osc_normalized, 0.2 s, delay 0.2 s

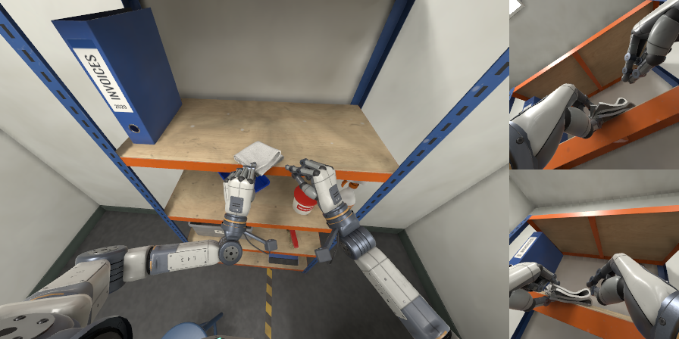R 427 -63 1339, 69 70 -18, 26 -1 97, 0, tips 10 44 122, 21 48 125, 6 44 68, -10 41 61, -21 40 55. L 448 38 1308, 99 -16 -4, -5 -2 -100, 0, tips 18 -35 123, 16 -57 125, 7 -45 63, -10 -43 56, -22 -42 51. Camera 119 7 1666, 67 6 -74, 8 -100 0

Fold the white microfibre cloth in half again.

[-0.023, 0.071, -0.046, -0.067, -0.064, 0.130, 0.75, -0.005, -0.116, 0.006, -0.014, 0.113, 0.013, 0.000, 0.000, 0.026, 0.000, 0.000, 0.006, -0.002, 0.003, 0.010, 0.000, 0.000, 0.000, 0.000, 0.000, 0.000, 1.00, 0.000, 0.000, 0.000, 0.000, 0.000, 0.000, 0.000, 0.000, 0.000, 0.000, 0.000, 0.000, 0.000, 0.000, 0.000]
